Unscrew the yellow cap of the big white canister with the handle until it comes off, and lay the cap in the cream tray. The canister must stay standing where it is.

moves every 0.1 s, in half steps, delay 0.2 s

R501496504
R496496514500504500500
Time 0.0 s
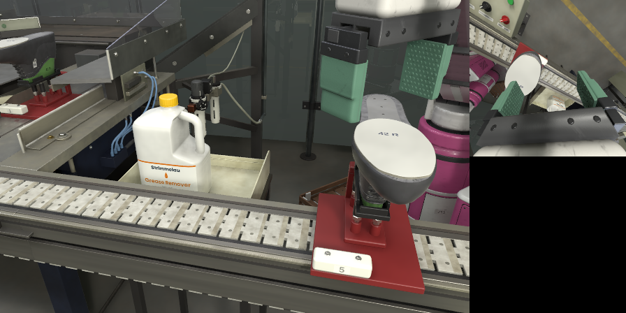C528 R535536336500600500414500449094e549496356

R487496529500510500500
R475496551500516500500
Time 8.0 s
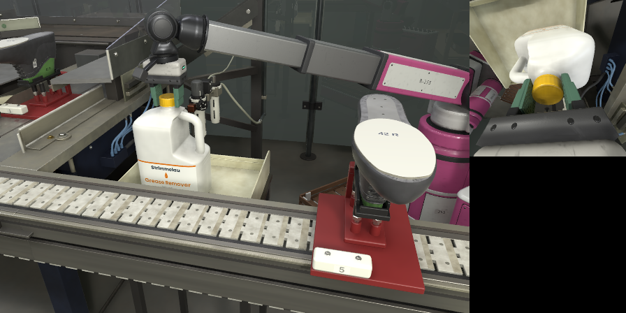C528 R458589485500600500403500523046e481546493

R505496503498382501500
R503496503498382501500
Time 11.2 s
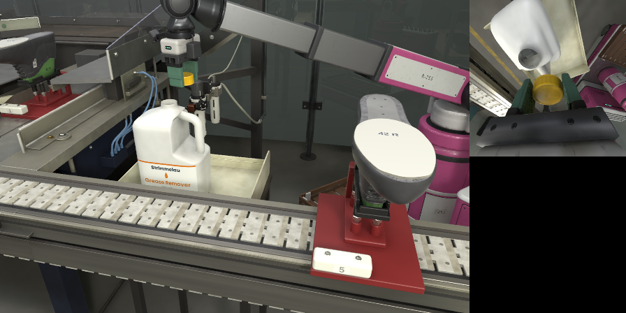C528 R471576489500600501549500587047e492534495

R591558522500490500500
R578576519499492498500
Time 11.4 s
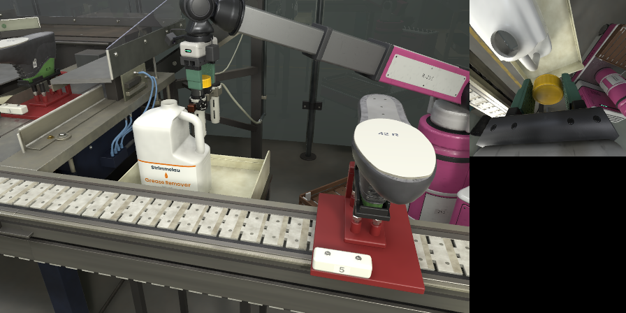C528 R482579491500600501546500589047e502537498

R565586515499492498500
R549596513500492500500
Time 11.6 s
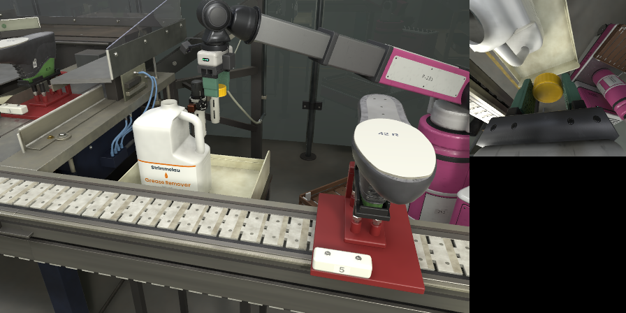C528 R491586493500600501543500590047e512543500

R538600510500492500500
R527606507500494500500
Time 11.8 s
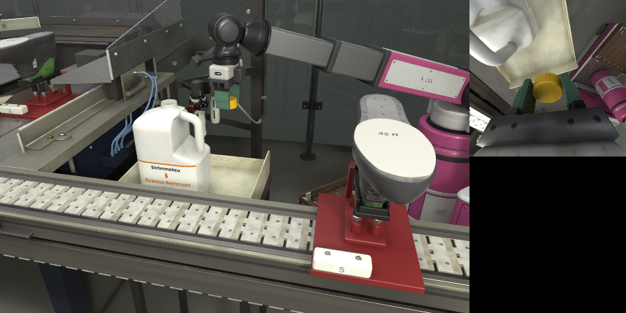C528 R495593494500600500542499591046e519551502

R518608505
R510608505
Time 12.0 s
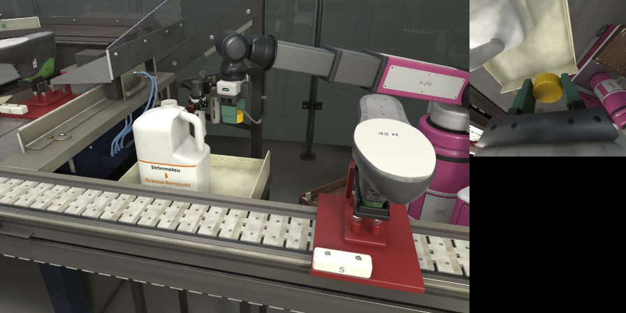C528 R500607495500600501538499592046e523560503

R505608505
R502608501
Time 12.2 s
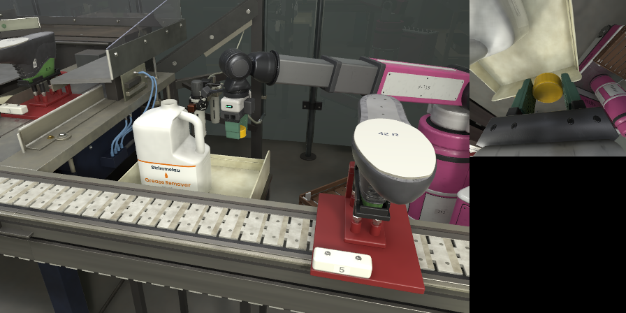C528 R502618495500600501538499593046e525570503

R502606501
R501596502
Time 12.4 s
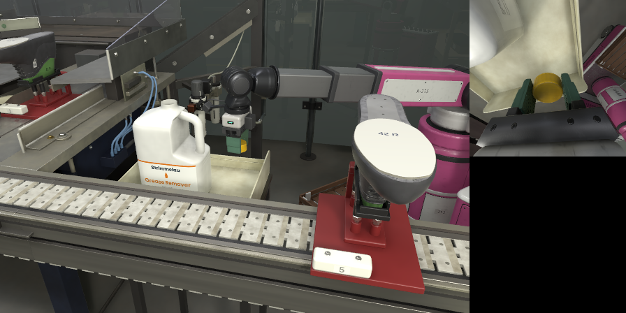C528 R502627495500600501538499593046e526580503

R501582502
R500564500
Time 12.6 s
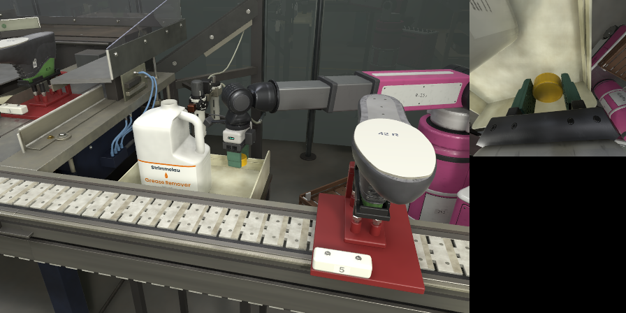C528 R502638495500600501538499593046e526590503

R501548502
R501532502
